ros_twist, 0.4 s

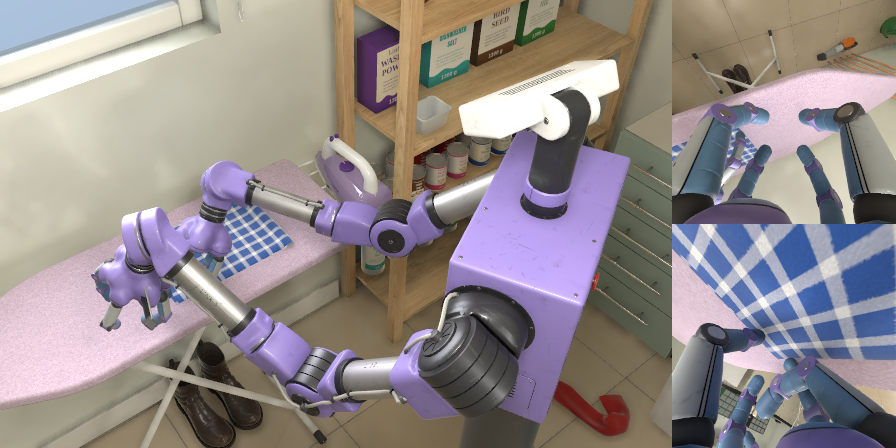R 747 42 19, 12 58 -81, -98 21 0, 43, tips 0 -50 179, -27 0 119, 0 13 179, -59 0 179. L 735 221 157, 41 2 -91, -6 100 0, 64, tips 0 42 179, 42 0 179, 0 -42 179, -43 0 179. Camera -71 834 1255, 34 -64 -69, -89 -45 -2

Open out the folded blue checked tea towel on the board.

right_twist: {linear: {x: 0.001, y: 0.002, z: -0.001}, angular: {x: 0.00, y: 0.00, z: 0.00}}
right_gripper: {position: 0.031}
right_thumb: {thumb_x: 0.000, thumb_y: 0.028, thumb_z: 0.005}
right_index: {index_x: 0.002, index_y: 0.000, index_z: -0.008}
right_middle: {middle_x: 0.000, middle_y: 0.000, middle_z: 0.000}
right_ring: {ring_x: 0.000, ring_y: 0.000, ring_z: 0.000}
left_twist: {linear: {x: 0.000, y: 0.000, z: 0.000}, angular: {x: 0.00, y: 0.00, z: 0.00}}
left_gripper: {position: 0.065}
left_thumb: {thumb_x: 0.000, thumb_y: 0.000, thumb_z: 0.000}
left_index: {index_x: 0.000, index_y: 0.000, index_z: 0.000}
left_middle: {middle_x: 0.000, middle_y: 0.000, middle_z: 0.000}
left_ring: {ring_x: 0.000, ring_y: 0.000, ring_z: 0.000}
